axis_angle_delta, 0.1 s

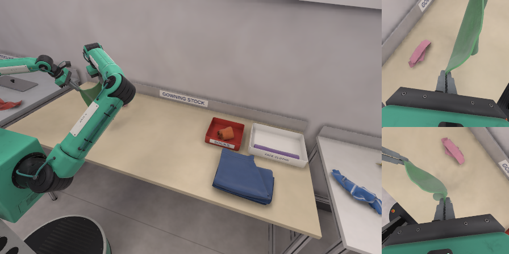R 660 -77 348, 28 17 -95, 82 -56 14, 3. L 653 110 270, 41 -38 -83, -88 -39 -26, 3. Base. Camera -243 -822 901, 76 17 -62, 27 -96 7

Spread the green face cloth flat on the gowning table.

right position: 0.5 -0.2 -1.4; rotation: -0.27 0.17 0.95 8.5; gripper: 0.2
left position: 0.7 1.1 0.6; rotation: 0.65 0.41 -0.64 7.8; gripper: 0.0
